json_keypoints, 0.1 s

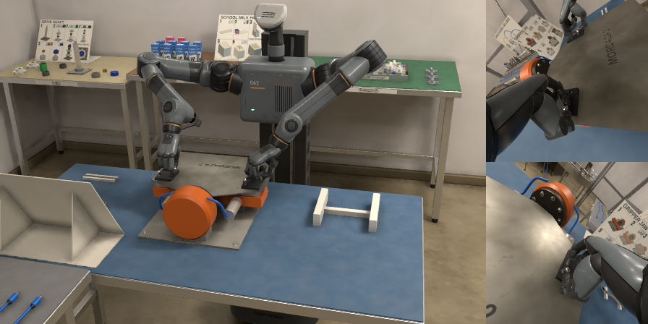R 533 -262 118, -2 -1 -100, 100 4 -2, 2, tips 17 31 107, 25 56 108, 6 44 67, -13 42 59. L 527 53 118, 0 0 -100, -54 84 0, 2, tips 17 -32 107, 25 -56 109, 6 -44 68, -13 -41 60. Base. Camera 2228 515 990, -87 -27 -41, -28 96 -3
{"right": {"points": [535.2, -260.8, 237.7, 522.1, -262.1, 118.0, 544.3, -261.3, 117.6], "thumb": [16.9, 31.1, 107.3], "index": [24.8, 55.9, 108.5], "middle": [5.6, 43.7, 67.5], "ring": [-13.4, 41.6, 59.5]}, "left": {"points": [526.7, 53.7, 238.3, 521.4, 62.7, 118.2, 533.1, 44.2, 118.3], "thumb": [17.4, -31.6, 107.5], "index": [24.8, -56.3, 109.1], "middle": [5.6, -43.8, 67.6], "ring": [-13.3, -41.2, 59.8]}, "base": [0.0, 0.0, 0.000]}

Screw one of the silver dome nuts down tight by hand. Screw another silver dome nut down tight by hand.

{"right": {"points": [534.5, -260.1, 236.6, 522.8, -260.8, 116.8, 542.8, -261.7, 116.5], "thumb": [18.4, 33.7, 106.5], "index": [24.9, 53.5, 107.6], "middle": [5.6, 43.7, 67.4], "ring": [-13.4, 41.6, 59.4]}, "left": {"points": [527.2, 53.7, 238.0, 522.2, 62.3, 117.9, 533.2, 44.9, 118.0], "thumb": [18.1, -34.2, 106.5], "index": [24.9, -53.6, 108.0], "middle": [5.6, -43.8, 67.9], "ring": [-13.2, -41.2, 60.4]}, "base": [-0.1, 0.0, 0.000]}
